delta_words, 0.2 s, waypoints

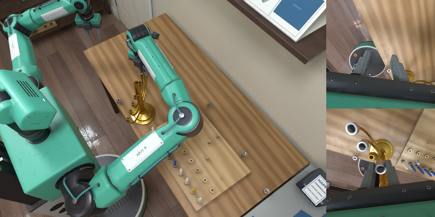R -109 848 651, 0 100 -1, 88 -1 -47, 22. L -371 862 889, 0 100 0, 100 0 -2, 44. Base. Camera 1146, -3 88 48, 100 3 0

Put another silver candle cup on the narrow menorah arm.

R left 19 down 2 away 17 close 9 L right 1 up 1 near 1 tipaway 0 B500500500
